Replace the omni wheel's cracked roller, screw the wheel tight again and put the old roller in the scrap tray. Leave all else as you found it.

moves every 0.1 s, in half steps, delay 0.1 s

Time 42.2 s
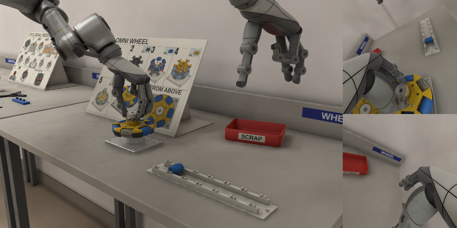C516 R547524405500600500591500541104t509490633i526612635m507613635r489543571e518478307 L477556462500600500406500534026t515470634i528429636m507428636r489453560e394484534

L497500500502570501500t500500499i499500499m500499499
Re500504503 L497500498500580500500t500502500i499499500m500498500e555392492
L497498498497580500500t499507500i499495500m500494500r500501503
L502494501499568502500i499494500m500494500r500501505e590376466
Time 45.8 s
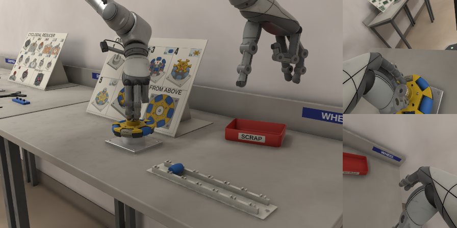C516 R547524405500600500591500541104t509490633i526612635m507613635r489543571e518478307 L477556462499600501471499596023t515469634i526430635m506430635r489454560e413458528

L496500502500450497500t505459482i496524491m499521491e483478502
L496498499498450499500t506452475i495529488m499525488e454536520
L494498498498442499500t506452475
L493500500501432498500t506454476i494525489m498522489
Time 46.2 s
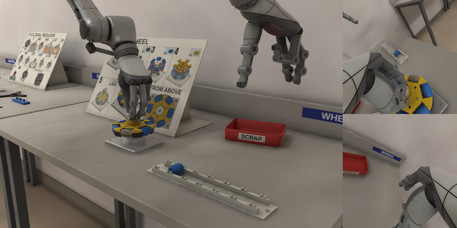C516 R548524405500600500591500541104t509490633i526612635m507613635r489543571e518479307 L478556462498600500438499578022t515469634i529433635m511430634r489454560e405462532

L491500498502426497500t505459481i494520492m495519492r500499500
L493498500501426496500t504466486i495517494m496515494r500499499
L496498502500430497500t502477492i498513496m499511496
L497498500500452497500t501491498i498505499m500505499
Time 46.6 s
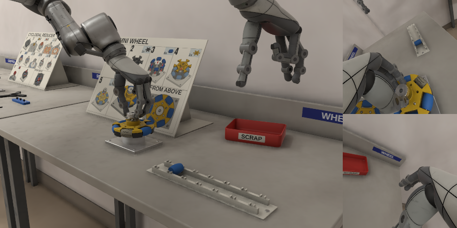C516 R547524405500600500591500541104t509490633i526612635m507613635r489543571e518479307 L477556462499600500407499537022t515468634i526430636m507430635r489453560e395482534

Lt500501500i499501500m501500500r500501501
L497500500501520498500i499500500
L497500500502552501500t500501500m501500499e515444504
L496500499502572501500i500500499m501500499
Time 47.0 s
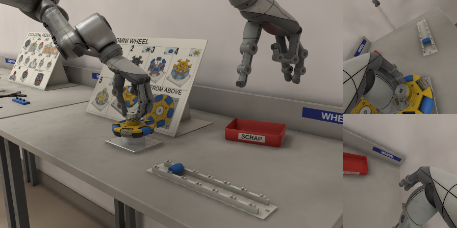C516 R547524405500600500591500541104t509490633i526612635m507613635r489543571e518479307 L477556462500600500410500544027t515471634i526428636m508428635r489454561e395480534

L497500498500580500500t500502500i500499499m501498499
L497498498497580500500t499506500i500495499m500495500r500501502e577372479
L497496500500568500500i499493499m499493500r500501506
L502494504501556498500i500496500r500501506e574414466
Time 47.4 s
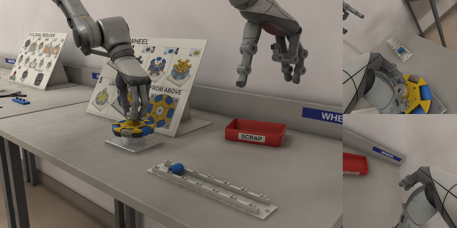C516 R547524405500600500591500541104t509490633i526612635m507613635r489543571e518479307 L477556462500600500446500584036t514475634i526423635m508422635r489455563e408458531

L502496501502550501500t500501500m499499500r500501506e543482483
L496496495502550501500i500501500m499502500r500501505e524534496
L495496496502566501500i500501500e520566500
L497498498500592503500t500499500m500502500
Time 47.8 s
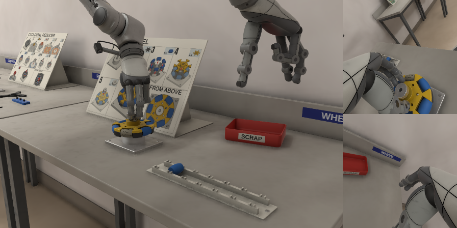C516 R547524405500600500591500541104t509490633i526612635m507613635r489543571e518478307 L477556462501600501482499598038t514476634i526422635m507422635r489456570e413460529

L498496496499610502500r500500501
L499496494499616502500e590538458
L499498494500618503500
L498498496502618501500e594514444
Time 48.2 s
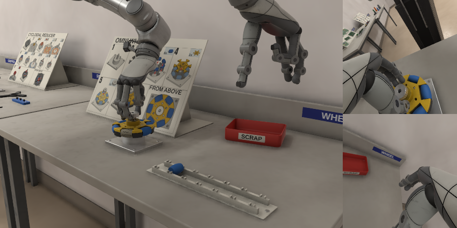C516 R548524405500600500591500541104t509490633i526612635m507613635r489543571e518479307 L477556462501600500558500582037t514476634i526423635m507423635r489456571e428469522

L498496496502618501500
L498496499502618501500e579504440
L498498499502616501500e574490441
L498498499503616500500
